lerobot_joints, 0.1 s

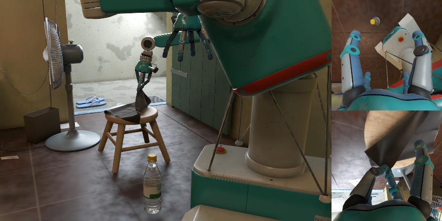R joints 66 66 -42 70 74 -68 0, 646 -453 349, 19 5 -98, 94 26 20, 0, tips 0 -4 125, 76 0 122, 0 3 127, -81 0 120. L joints 115 20 -64 126 -86 100 41, 290 -12 562, 0 0 -100, 0 -100 0, 126, tips 0 73 123, 73 0 123, 0 -73 123, -73 0 123. Torso joints 7. Camera 29 930 670, 32 -91 -28, -94 -33 1
{"right_j1.pos": 66.4, "right_j2.pos": 65.7, "right_j3.pos": -42.3, "right_j4.pos": 69.8, "right_j5.pos": 73.8, "right_j6.pos": -68.5, "right_j7.pos": -0.3, "right_grip.pos": 0, "right_thumb_x.pos": 0.0, "right_thumb_y.pos": -4.2, "right_thumb_z.pos": 124.5, "right_index_x.pos": 75.7, "right_index_y.pos": 0.0, "right_index_z.pos": 122.0, "right_middle_x.pos": 0.0, "right_middle_y.pos": 3.3, "right_middle_z.pos": 126.6, "right_ring_x.pos": -80.7, "right_ring_y.pos": 0.0, "right_ring_z.pos": 120.2, "left_j1.pos": 115.3, "left_j2.pos": 19.8, "left_j3.pos": -63.7, "left_j4.pos": 126.3, "left_j5.pos": -85.8, "left_j6.pos": 100.5, "left_j7.pos": 41.2, "left_grip.pos": 100, "left_thumb_x.pos": 0.0, "left_thumb_y.pos": 72.7, "left_thumb_z.pos": 123.1, "left_index_x.pos": 72.8, "left_index_y.pos": 0.0, "left_index_z.pos": 123.1, "left_middle_x.pos": 0.0, "left_middle_y.pos": -72.8, "left_middle_z.pos": 123.1, "left_ring_x.pos": -72.8, "left_ring_y.pos": 0.0, "left_ring_z.pos": 123.1, "t1.pos": 7.0}

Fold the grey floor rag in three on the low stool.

{"right_j1.pos": 66.9, "right_j2.pos": 64.8, "right_j3.pos": -42.4, "right_j4.pos": 68.0, "right_j5.pos": 72.8, "right_j6.pos": -68.1, "right_j7.pos": 2.0, "right_grip.pos": 0, "right_thumb_x.pos": 0.0, "right_thumb_y.pos": 13.9, "right_thumb_z.pos": 112.9, "right_index_x.pos": 75.6, "right_index_y.pos": 0.0, "right_index_z.pos": 122.1, "right_middle_x.pos": 0.0, "right_middle_y.pos": -25.2, "right_middle_z.pos": 109.0, "right_ring_x.pos": -84.4, "right_ring_y.pos": 0.0, "right_ring_z.pos": 118.1, "left_j1.pos": 115.3, "left_j2.pos": 19.8, "left_j3.pos": -63.7, "left_j4.pos": 126.3, "left_j5.pos": -85.8, "left_j6.pos": 100.5, "left_j7.pos": 41.2, "left_grip.pos": 100, "left_thumb_x.pos": 0.0, "left_thumb_y.pos": 72.7, "left_thumb_z.pos": 123.1, "left_index_x.pos": 72.8, "left_index_y.pos": 0.0, "left_index_z.pos": 123.1, "left_middle_x.pos": 0.0, "left_middle_y.pos": -72.8, "left_middle_z.pos": 123.1, "left_ring_x.pos": -72.8, "left_ring_y.pos": 0.0, "left_ring_z.pos": 123.1, "t1.pos": 7.0}
